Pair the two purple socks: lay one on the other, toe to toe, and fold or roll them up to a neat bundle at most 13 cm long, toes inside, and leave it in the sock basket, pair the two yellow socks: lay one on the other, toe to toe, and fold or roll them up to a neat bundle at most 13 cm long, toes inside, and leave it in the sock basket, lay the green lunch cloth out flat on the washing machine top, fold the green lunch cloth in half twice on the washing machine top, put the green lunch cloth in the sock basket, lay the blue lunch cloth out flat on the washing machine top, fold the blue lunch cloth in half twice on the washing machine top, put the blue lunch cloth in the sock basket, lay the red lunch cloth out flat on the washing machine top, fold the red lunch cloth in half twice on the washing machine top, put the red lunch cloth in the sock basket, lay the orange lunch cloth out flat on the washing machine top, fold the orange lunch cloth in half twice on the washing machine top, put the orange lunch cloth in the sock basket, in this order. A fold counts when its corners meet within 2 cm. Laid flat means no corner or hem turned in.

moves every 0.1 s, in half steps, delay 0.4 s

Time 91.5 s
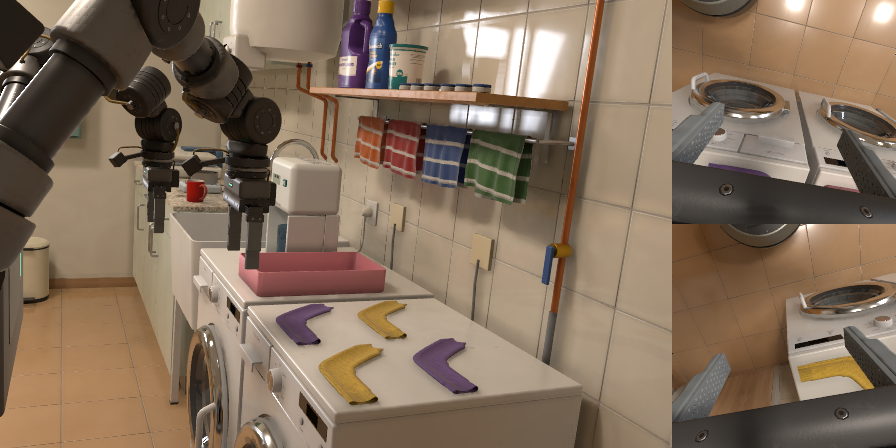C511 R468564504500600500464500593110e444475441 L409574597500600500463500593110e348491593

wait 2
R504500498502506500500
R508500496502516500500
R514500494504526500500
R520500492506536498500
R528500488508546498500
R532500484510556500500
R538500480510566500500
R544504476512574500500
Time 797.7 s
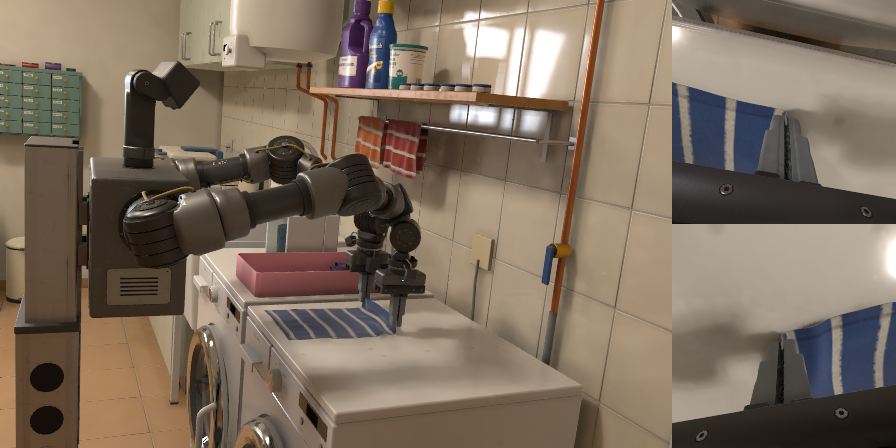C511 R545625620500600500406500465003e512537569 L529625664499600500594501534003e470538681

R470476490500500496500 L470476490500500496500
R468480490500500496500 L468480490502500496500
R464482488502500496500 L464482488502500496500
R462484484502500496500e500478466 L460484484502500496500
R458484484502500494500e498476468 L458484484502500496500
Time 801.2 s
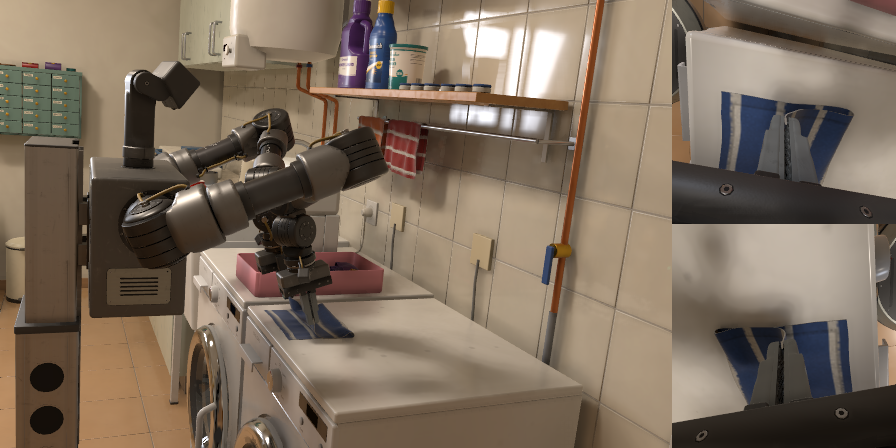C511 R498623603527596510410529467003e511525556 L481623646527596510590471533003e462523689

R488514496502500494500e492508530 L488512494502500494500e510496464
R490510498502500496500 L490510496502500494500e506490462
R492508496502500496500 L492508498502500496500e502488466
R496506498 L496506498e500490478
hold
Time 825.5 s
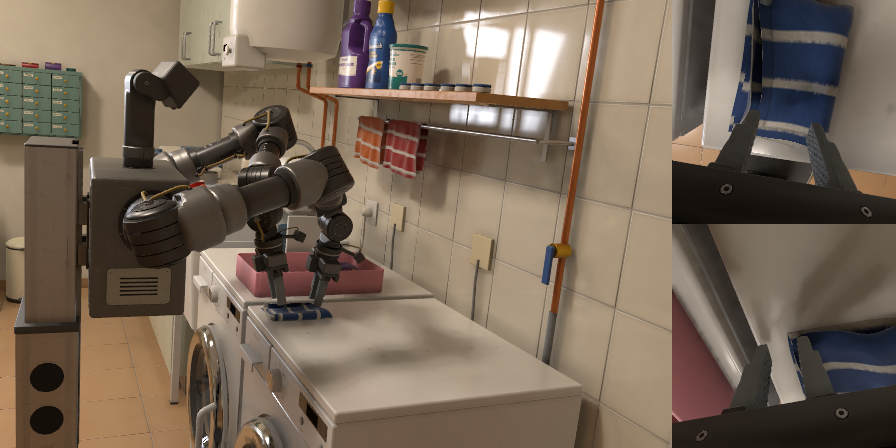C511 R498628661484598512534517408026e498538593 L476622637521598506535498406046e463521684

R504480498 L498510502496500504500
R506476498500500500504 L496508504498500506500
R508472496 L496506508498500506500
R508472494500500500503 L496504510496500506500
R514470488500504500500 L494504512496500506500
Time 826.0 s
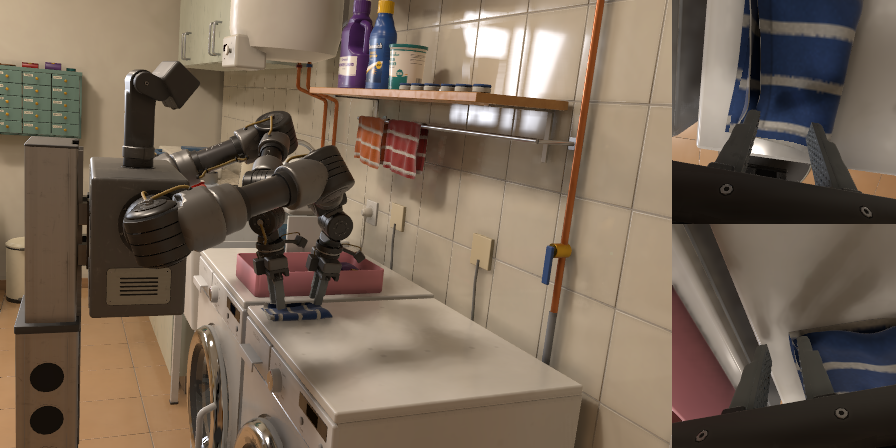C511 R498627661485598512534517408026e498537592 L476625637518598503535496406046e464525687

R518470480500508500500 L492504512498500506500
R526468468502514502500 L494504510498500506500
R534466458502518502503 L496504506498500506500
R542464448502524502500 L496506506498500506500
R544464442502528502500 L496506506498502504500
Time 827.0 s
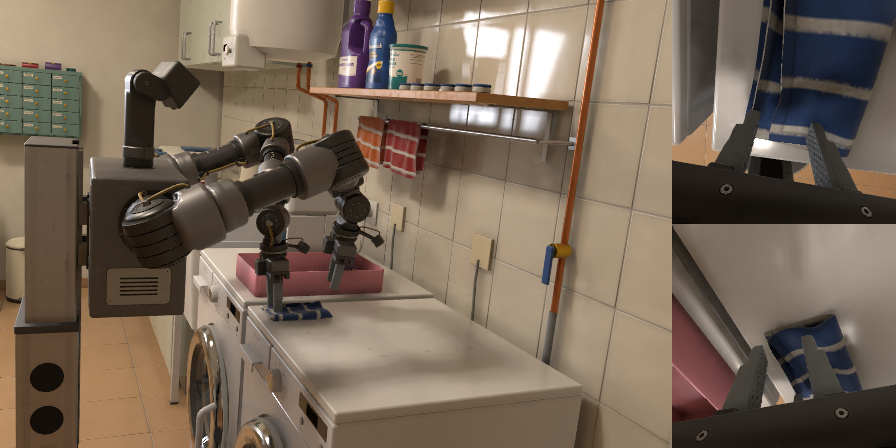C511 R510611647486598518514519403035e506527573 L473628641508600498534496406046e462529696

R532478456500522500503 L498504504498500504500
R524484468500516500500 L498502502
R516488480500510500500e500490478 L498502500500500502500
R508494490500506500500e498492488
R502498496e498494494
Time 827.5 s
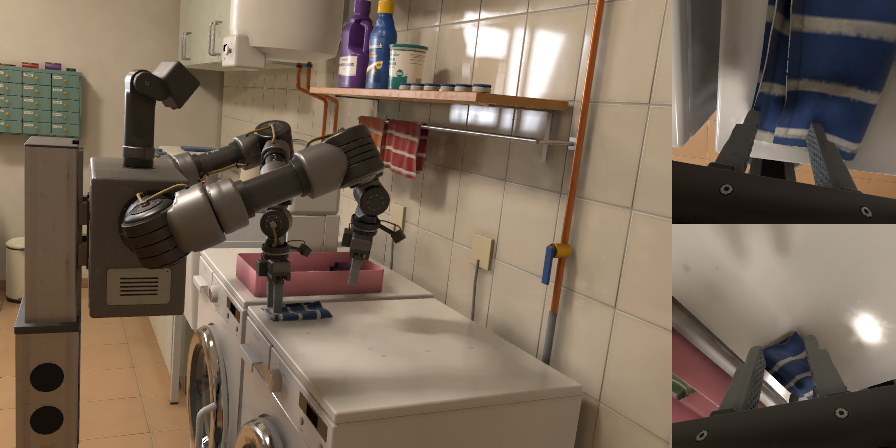C511 R521603632490597522489521403040e511524556 L473629642503600497535496406046e461531698

hold
hold
hold
L500500504500500500495
L498500506498500500490
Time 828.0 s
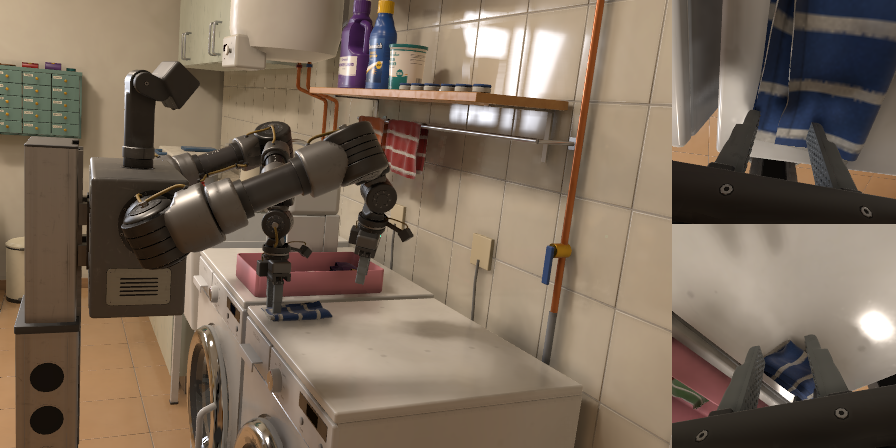C511 R524601629492597523482521404040e511522553 L473630642502600496535496406046e461531698

L496500506498500500490
L498500504498500500497
L498500504
L498500504500500498497
L498500504498500498500
L498500504498500500497
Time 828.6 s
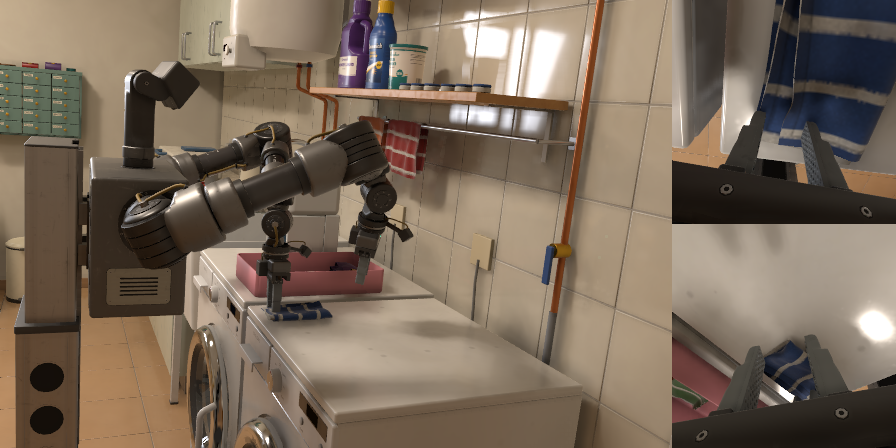C511 R524601629492597522482521404040e511522553 L472630644502600495535495406034e461531700

L498500504498500500500
L498500504498500500496
L498500504498500498500
L498500504498500498500
hold
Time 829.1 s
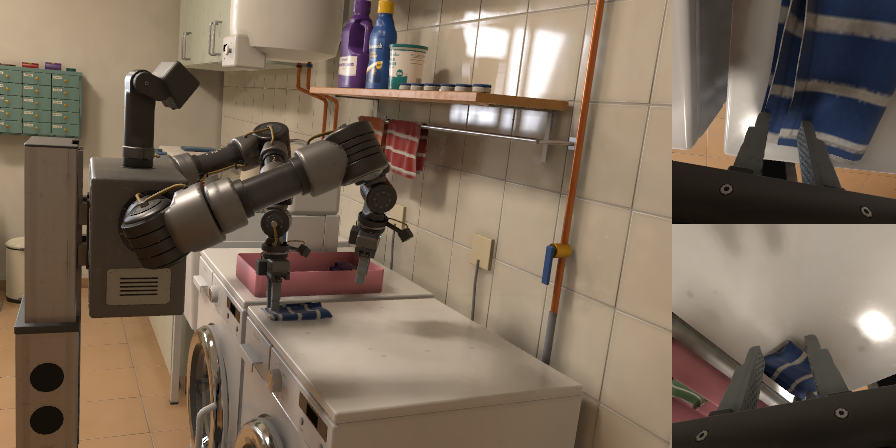C511 R524601629492597522482521404040e511522553 L472630644503600494535494406028e460532701

hold
hold
L500500500502500502500
L500500502504500502496
L500500504
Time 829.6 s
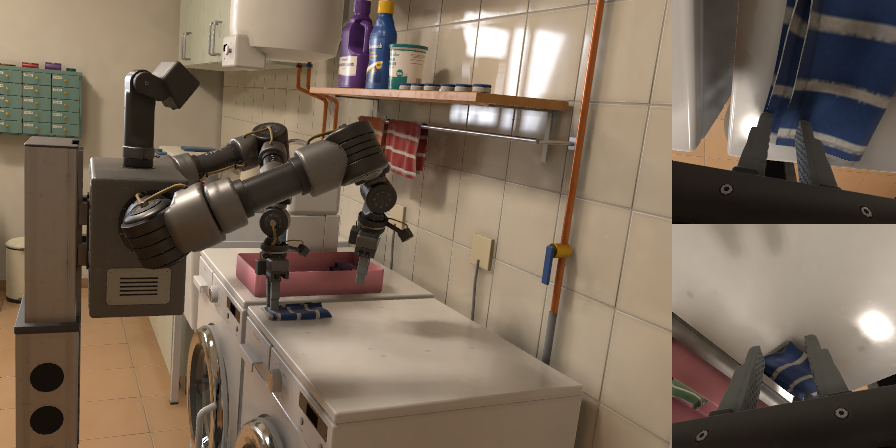C511 R524601629492597522482521404040e511522553 L472630645504600493535492407024e459532704

L498500504500500500492
L498500504
L498500504498500498497
L498500504496500498500
hold
L498500502
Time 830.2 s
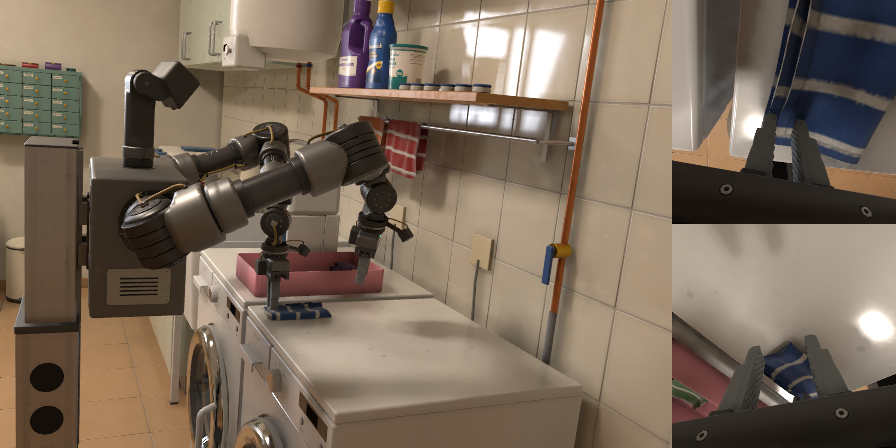C511 R524601629492597522482521404040e511522553 L471630646503600494535493406016e459532703

L498500502498500500500
hold
hold
hold
hold
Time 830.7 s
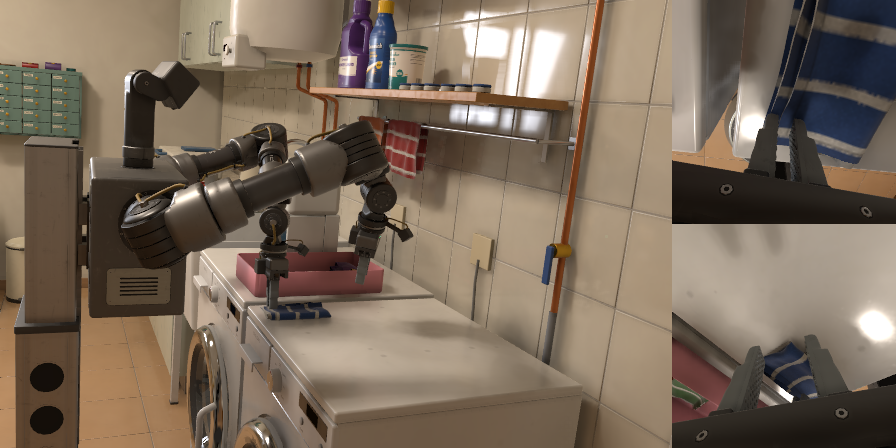C511 R524601629492597522482521404040e511522553 L471630647504600492535491407013e458532705

L500494500
L500488500
L500480500
L500474500
L500470500
L500470500500500500508
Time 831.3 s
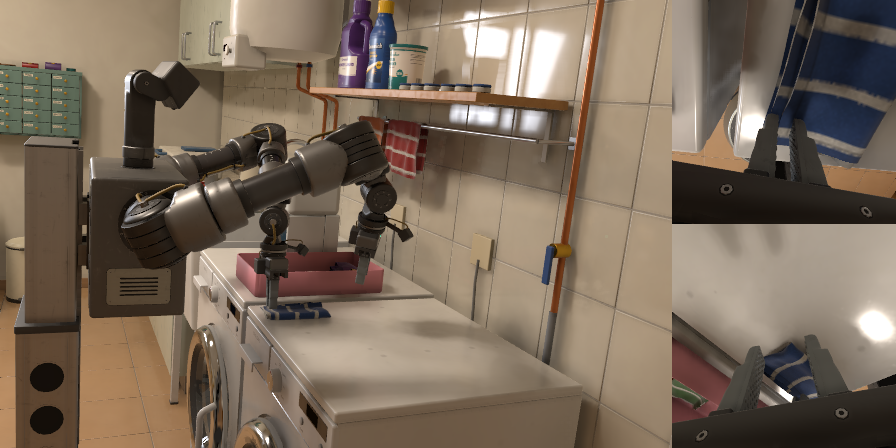C511 R524601629492597522482521404040e511522553 L471629647504600491535491407013e457532706

L504472502e486472502
L508474504500500500515
L516476506
L522476510500500500508
L526474512
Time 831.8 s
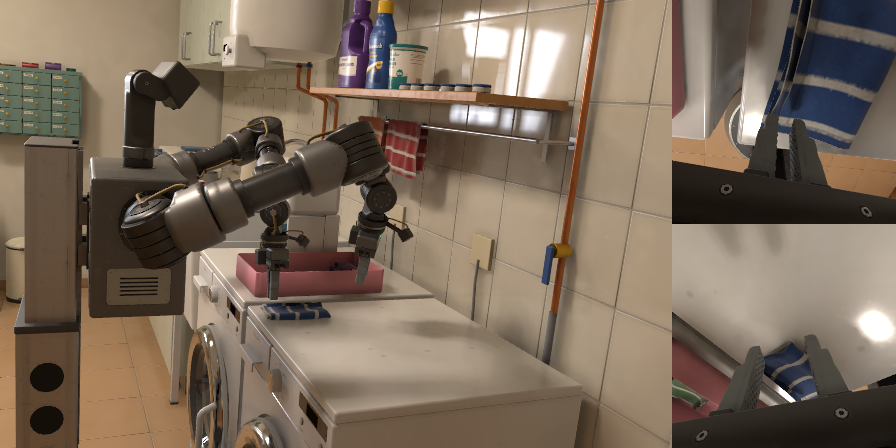C511 R524601629492597522482521404040e511522553 L471623647504600491535491407013e454526707

L528476512500500502508
L528478510
L526482510502500500508
L520486508
L512492506
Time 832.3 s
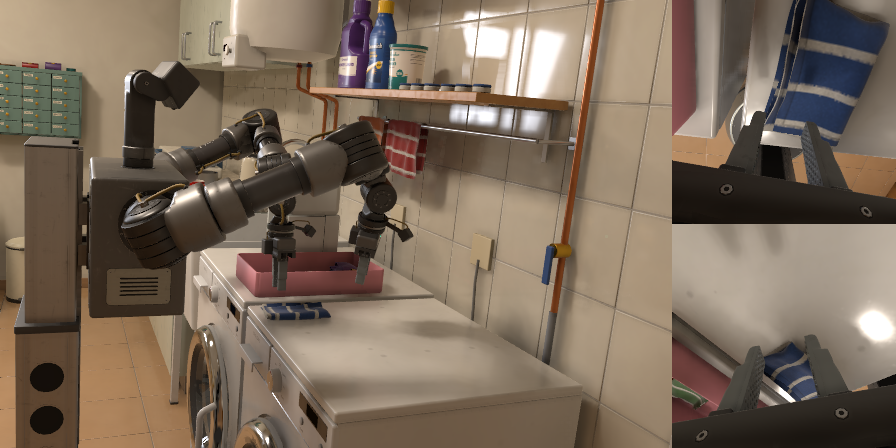C511 R524601629492597522482521404040e511522553 L476616649504600491535490407043e451522708

L506496504500500500500
hold
hold
hold
L500504498
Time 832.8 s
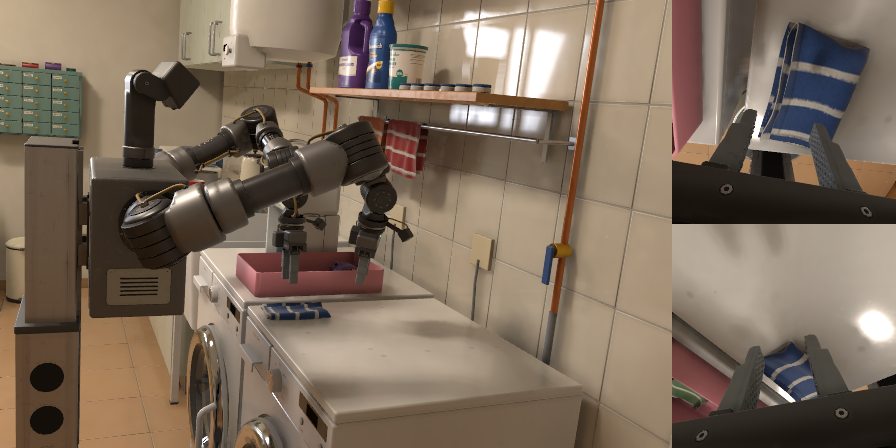C511 R524601629492597522482521404040e511522553 L481613651503600492535491407052e451521707

L500512498
L500520498
L502528498
L502534496
L502536496
L502534498
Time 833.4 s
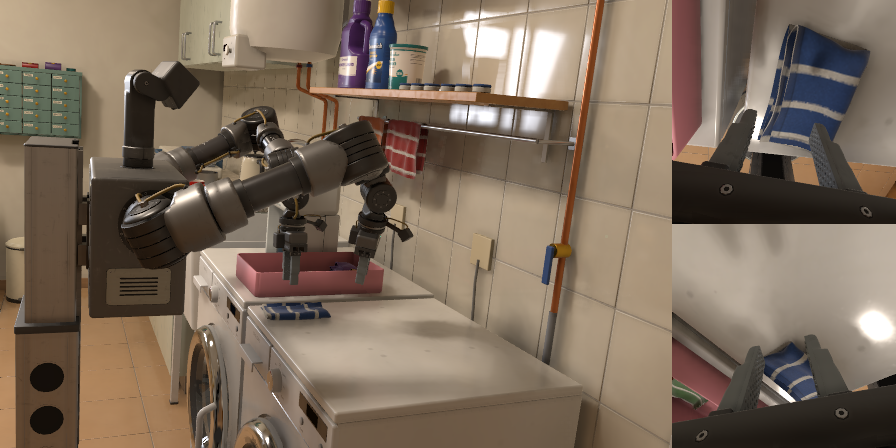C511 R524601629492597522482521404040e511522553 L481615651503600492535491407052e452523707

L502530498
L502524498e508512498
L502516498e506506496
L500508498
hold
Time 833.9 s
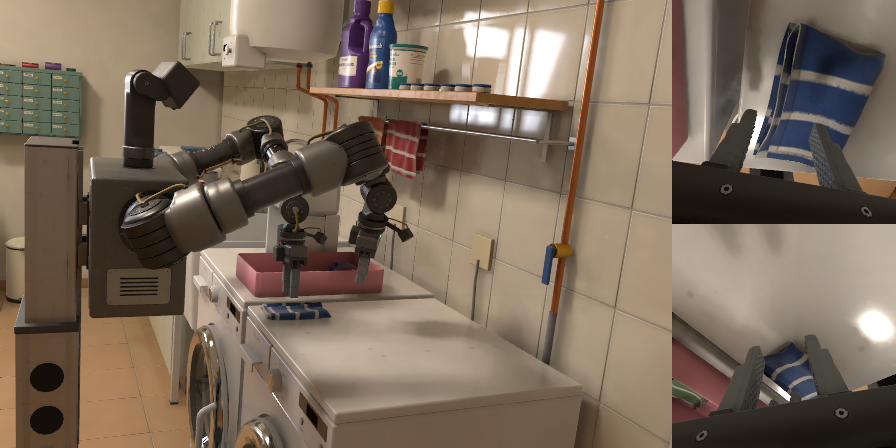C511 R524601629492597522482521404040e511522553 L482623650503600492535491407052e455529707

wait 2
L500502500
L500506500
L500512500
L500516500
L500518500
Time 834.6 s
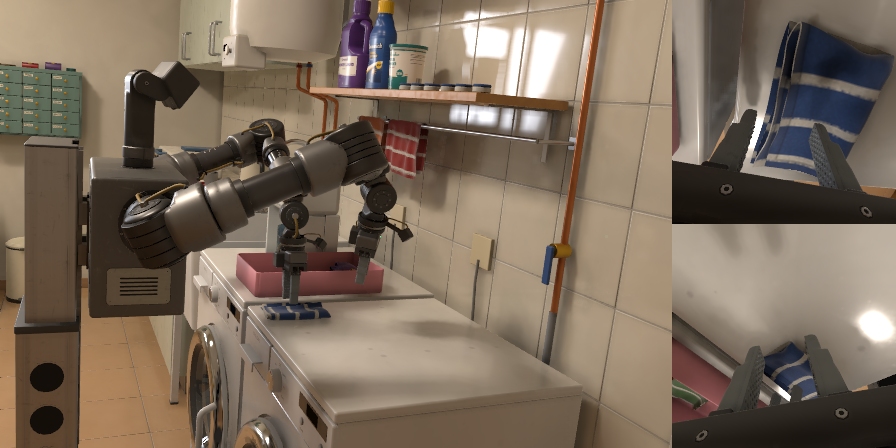C511 R524601629492597522482521404040e511522553 L482626650503600492535491407052e456530706

L500518500
L500514500
L500510500500500500496
L500504498498500500500
L500502496498500500490
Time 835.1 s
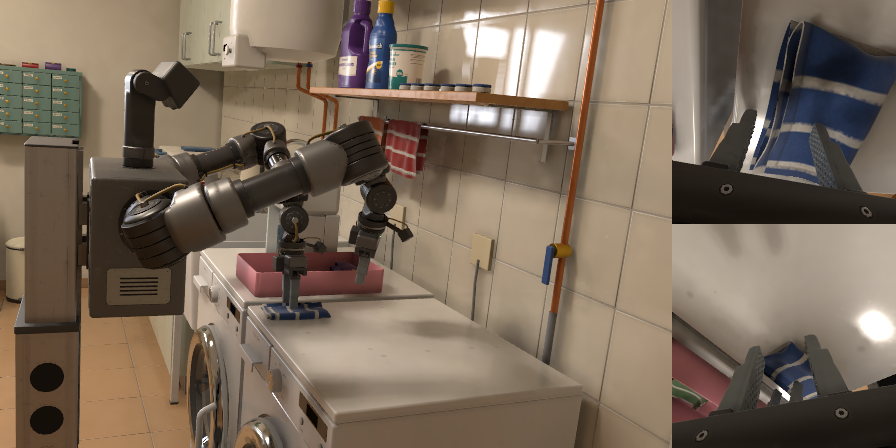C511 R524601629492597522482521404040e511522553 L482629650503600492535491407052e457532706

L502502494
L504502494496500498495
L504502492
R500500498 L502502492496500498492
L504502490494502498494
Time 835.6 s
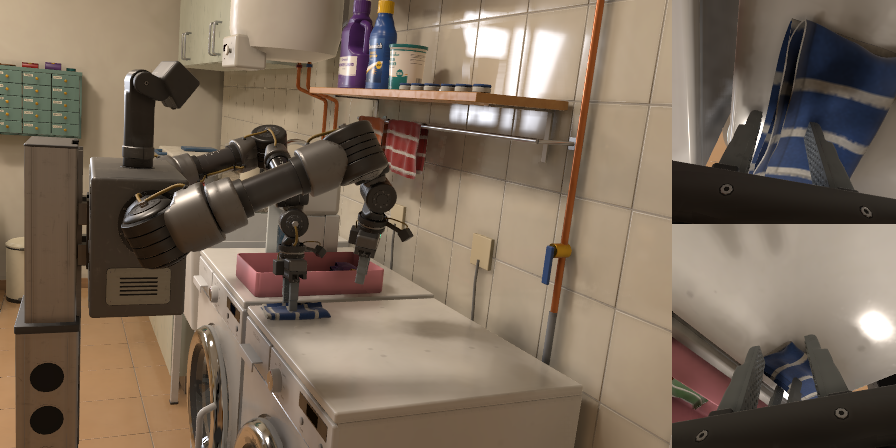C511 R524601629492597522482521404040e511522553 L482631650503600491535491407042e458534706

L504500490494500498495
L504502490494500498500
R502500500 L502502492492500498489
L502502494490500496500
L502502494490500496500
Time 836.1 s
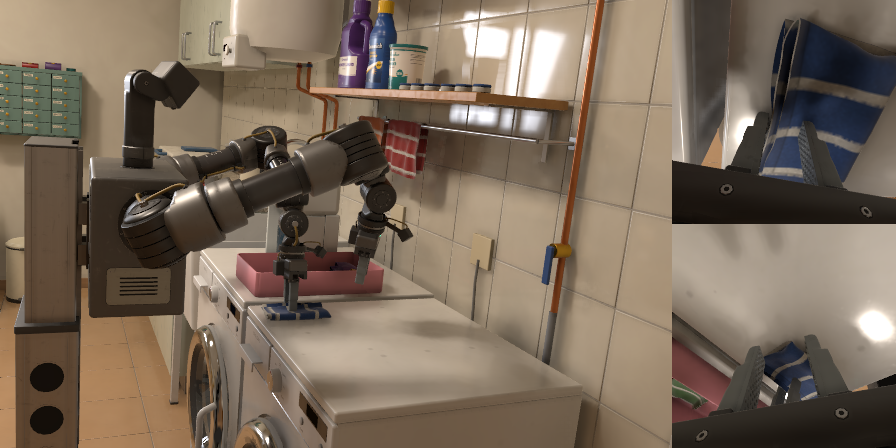C511 R524601628492597522482521404040e511522553 L483630648504599488534488407032e457535707

hold
R500500500
hold
hold
L504504492496500498494
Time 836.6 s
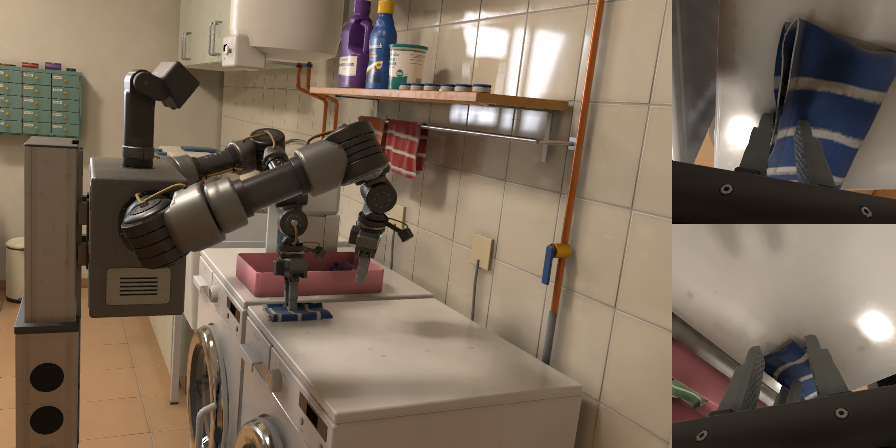C511 R524601629492597522482521404040e511522553 L483630647507598482534481408022e456537710

L504504492496500498489
L504504490
L502504492500500500494
L502504492500500500494
L500508494
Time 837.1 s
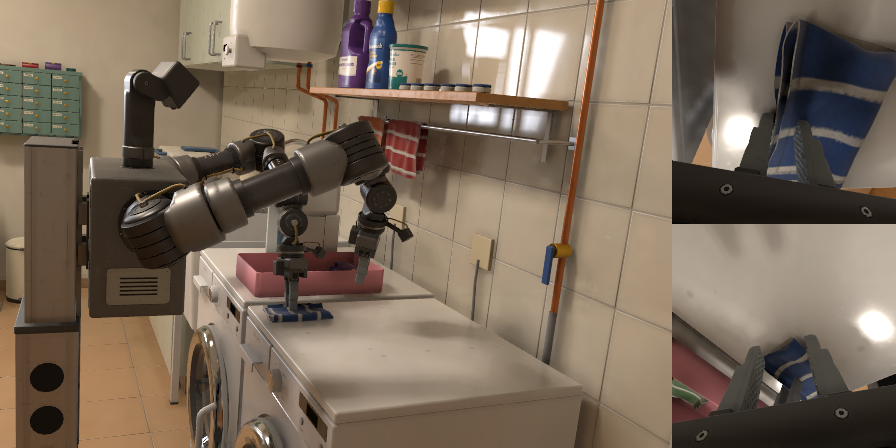C511 R524601629492597522482521404040e511522553 L483630647507598482534480408018e456537711

L502510496
L502510496
L502510496
hold
hold
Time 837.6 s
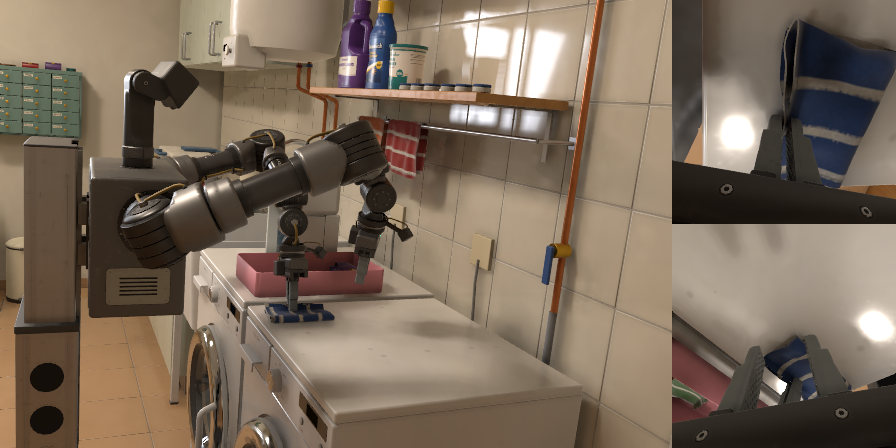C511 R524601628492597522482521404040e511522553 L484630645508598481534479408007e457537710

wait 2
L500506500
L500502502
L498496504
L498488506500500502490
L498482506
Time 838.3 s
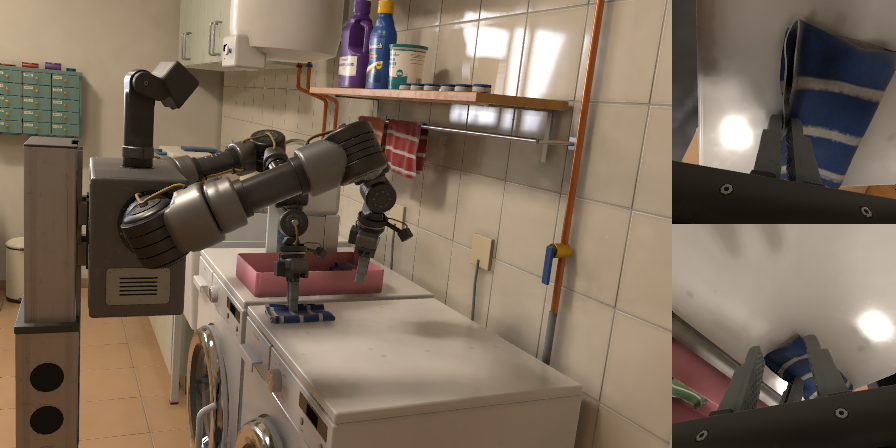C511 R524601629492597522482521404040e511522553 L484630644508598480534479408007e457537709

L500478504e492476498
L500472504504500500500e494470492
L500470504506498502500e496470488
L502474502506498502500
L502480502506498504500
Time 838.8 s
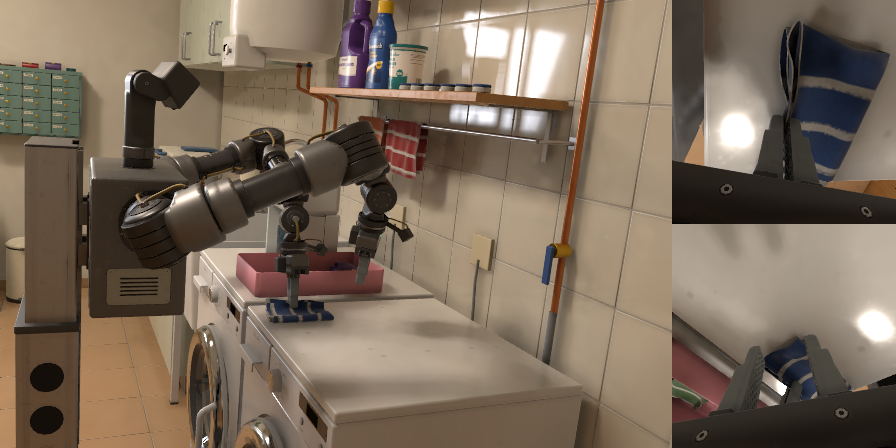C511 R524601629492597522482521404040e511522553 L484627645507598480534479408004e455534710

L502488502504498502500
hold
hold
hold
hold
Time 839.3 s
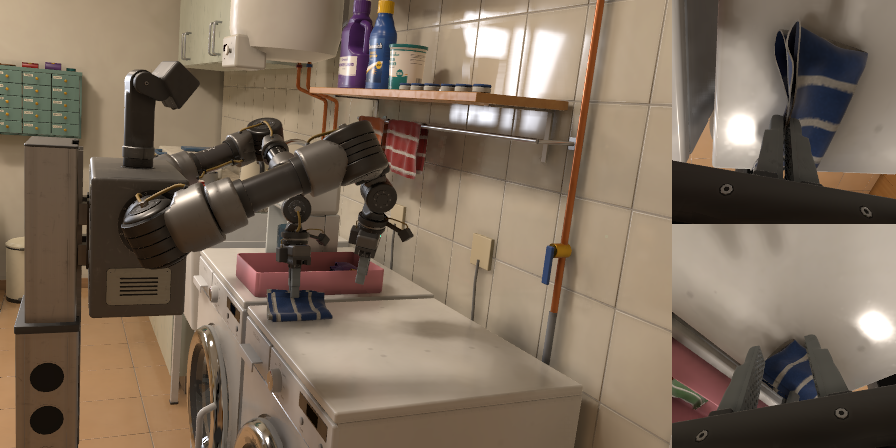C511 R524601629492597522482521404040e511522553 L485621646505599485536484408004e455529707

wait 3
L498492504500502500500
L498480506502506500500
L498460510504510500500
L496446512504514498500
L496438516504516498500
L494434518506520500500
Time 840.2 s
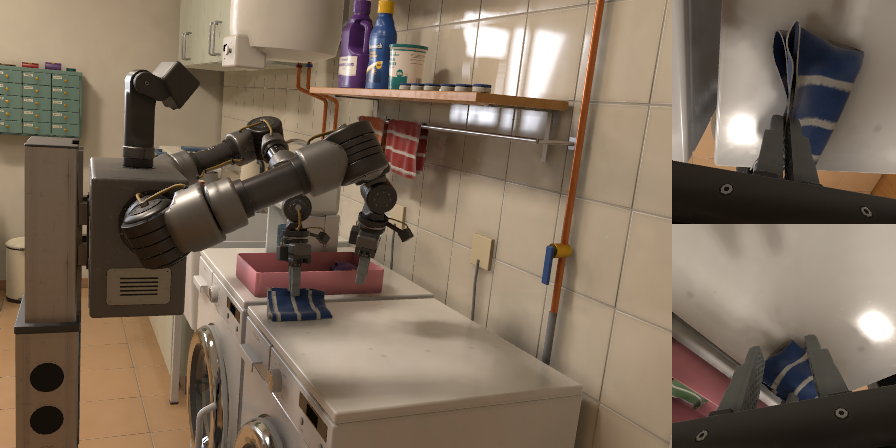C511 R524601629492597522482521404040e511522553 L484619646505599486534485407004e454527707

L494438520506520500500
L492444522506522500500e468456500
L490454524504524502500e468462502
L488458528504526504500
L486464534504528504500
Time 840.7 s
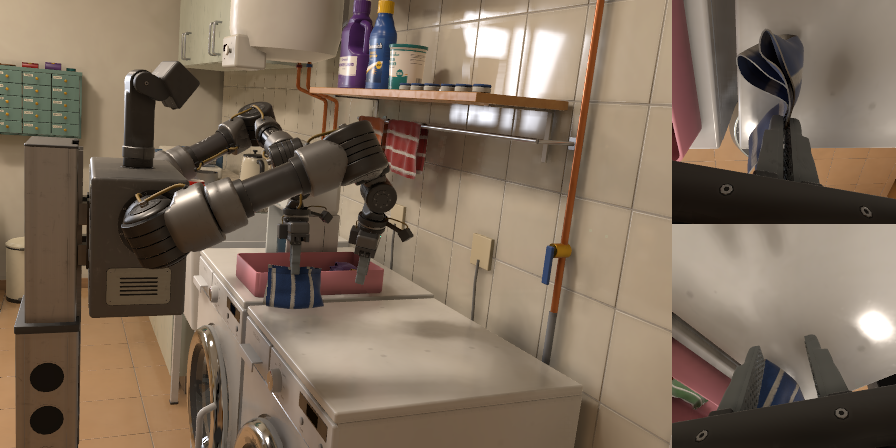C511 R524601629492597522482521404040e511522553 L483604651504599489520489403004e447517708

L484464540506530504500
L482466544506532504500
L480468546504534504500
L480472548504536504500
L480476550504538504500
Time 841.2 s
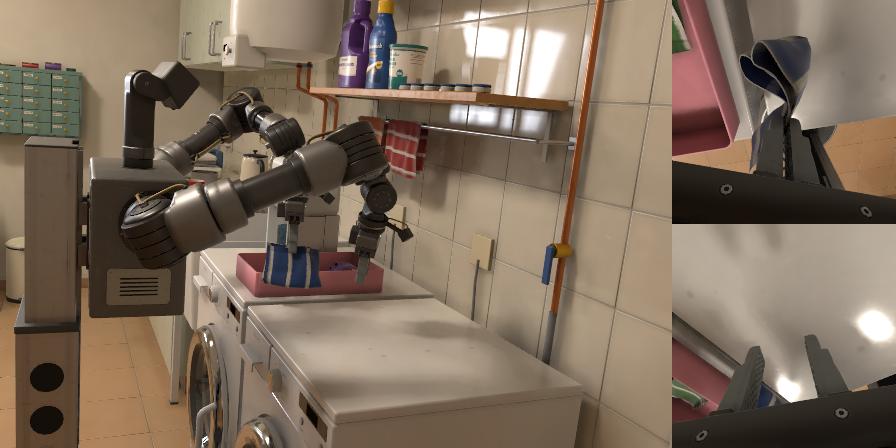C511 R524601629492597522482521404040e511522553 L480594658500600493497493400004e440509709

L480482550504536506500
L480490548502534506500
L482496546500534504500
L480500546498536504500e472496518
L478504548496536504500e472498520
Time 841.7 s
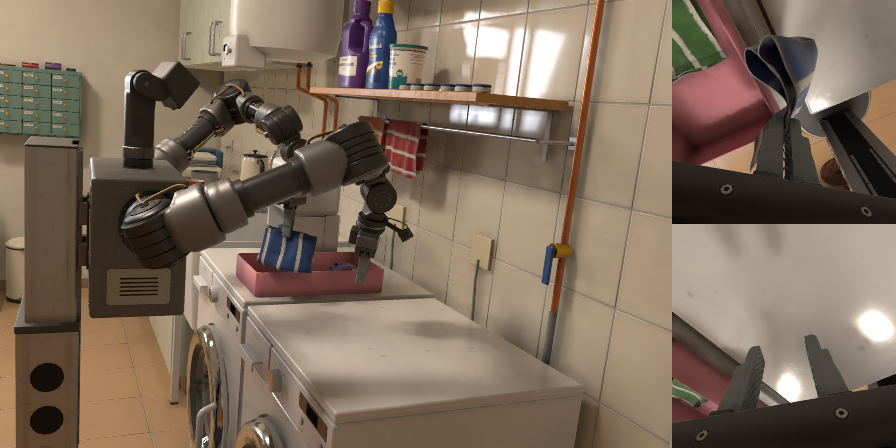C511 R524601629492597522482521404040e511522553 L475587671495600497467495406004e431505713

L476506548494536506500
L476508548494536506500
L476510548492536506500
L478512544492534506500
L478512540492532508500
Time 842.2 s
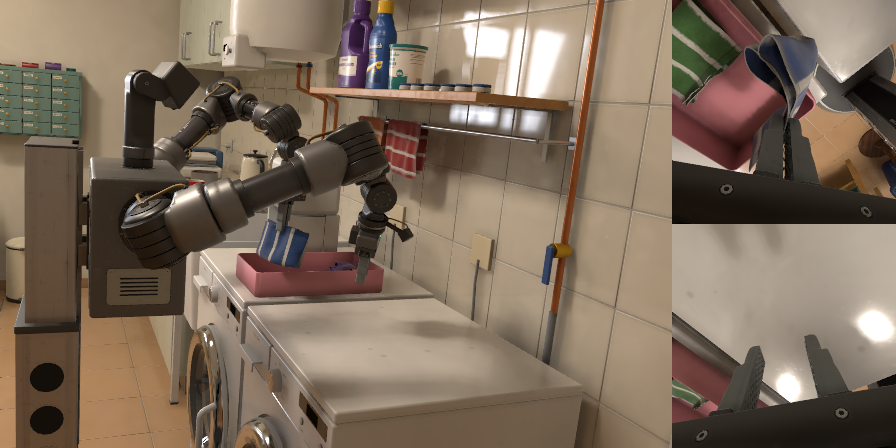C511 R524601629492597522482521404040e511522553 L470587683490599496440491420004e425504718

L480514534494528508500
L484516530494526506500
L486520524494524506500
L486526520492522508500
L486536518492520508500
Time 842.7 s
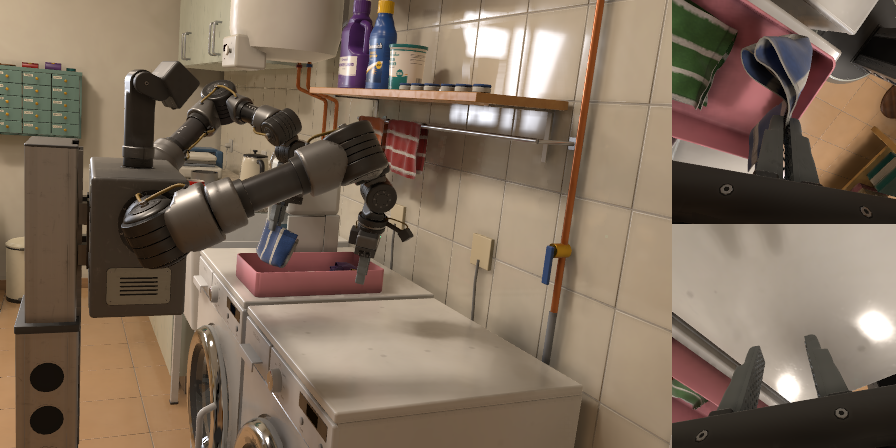C511 R524601629492597522482521404040e511522553 L465590693483598493421482441004e420507723

L488542518492518506500
L490542516494516506500
L490540512494514506500e512518506
L492532508496510504500
L494522504496508502500
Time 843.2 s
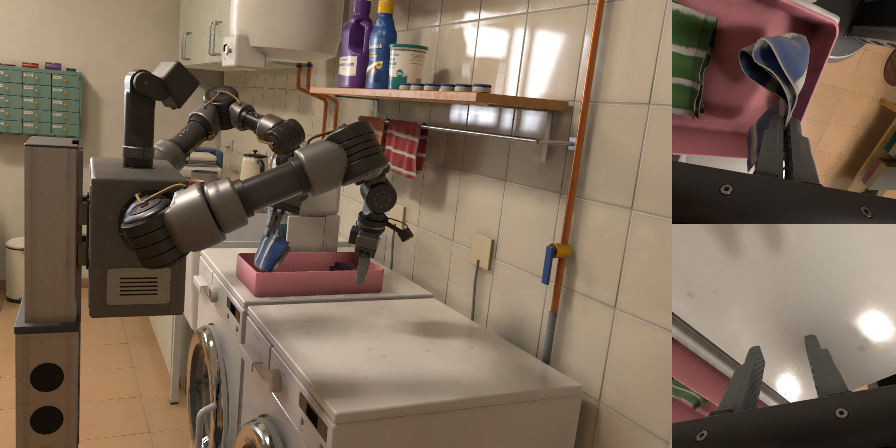C511 R524601629492597522482521404040e511522553 L461598699475596491413474459004e422512726

L496510502498504502500
hold
L500500500
hold
hold
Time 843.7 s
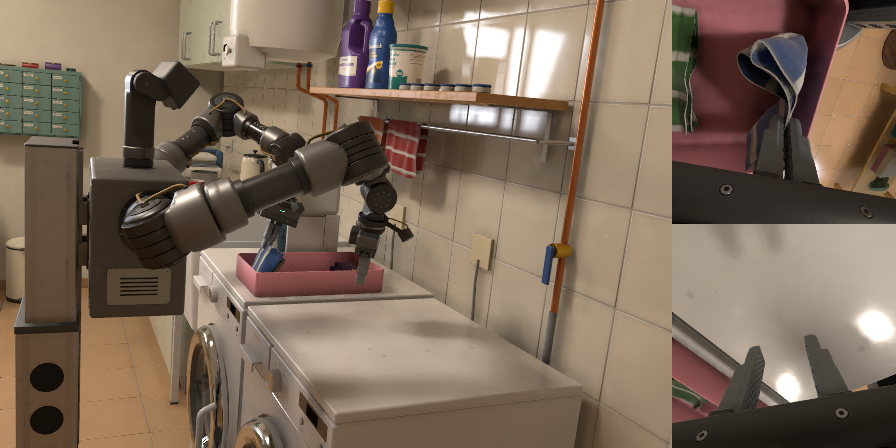C511 R524601629492597522482521404040e511522553 L460605701471595490411469467004e424515727

hold
hold
hold
L500504498
L500512498500500498500
